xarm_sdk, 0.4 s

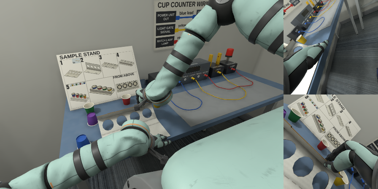R 552 5 78, 32 1 -95, 95 2 32, 0, tips 13 31 104, 18 41 105, 7 41 105. L 329 31 -4, -11 -5 -99, -69 73 4, 24, tips 46 -87 62, 22 -120 81, 3 -129 86. Base. Camera 53 185 444, 80 -31 -51, -38 -93 -4
right.set_servo_cartesian([551.7, 5.1, 78.0, 161.3, 0.1, 91.2])
right.set_gripper_position(0)
right.move_thumb(13.3, 31.0, 103.5)
right.move_index(18.1, 40.6, 105.0)
right.move_middle(7.0, 41.4, 105.1)
left.set_servo_cartesian([328.7, 31.3, -3.6, 177.8, -6.8, -136.3])
left.set_gripper_position(258)
left.move_thumb(46.5, -87.4, 62.5)
left.move_index(22.2, -120.3, 81.2)
left.move_middle(3.5, -128.6, 85.6)
base.move(0.0, 0.0, 0.0)

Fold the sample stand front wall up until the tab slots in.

right.set_servo_cartesian([536.3, 4.2, 90.5, 158.2, 0.2, 91.4])
right.set_gripper_position(2)
right.move_thumb(16.5, 57.6, 90.0)
right.move_index(15.2, 20.2, 93.2)
right.move_middle(4.4, 33.2, 100.1)
left.set_servo_cartesian([329.7, 33.1, -9.6, 175.6, -7.0, -135.4])
left.set_gripper_position(104)
left.move_thumb(46.7, -87.8, 62.7)
left.move_index(22.1, -120.3, 81.2)
left.move_middle(-3.5, -119.3, 93.9)
